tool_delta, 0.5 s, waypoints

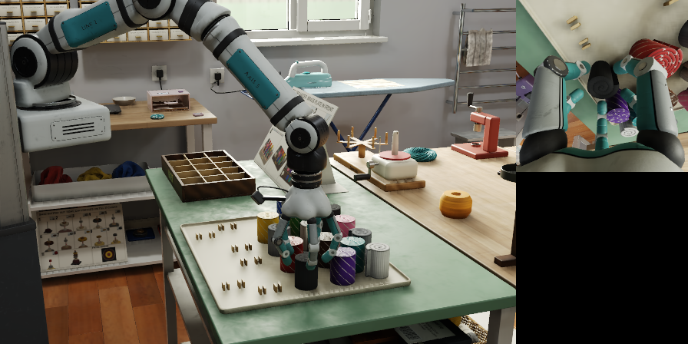R 92 520 1163, 0 100 0, 89 0 46, 66, tips 0 -41 147, 39 -13 147, 24 33 147, -24 33 147, -39 -12 147. Base. Camera 1396, 0 28 96, 100 1 0

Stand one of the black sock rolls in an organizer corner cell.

R500501507500500500499t500501500i500500500m500500500r500500500l500500500 B500500500
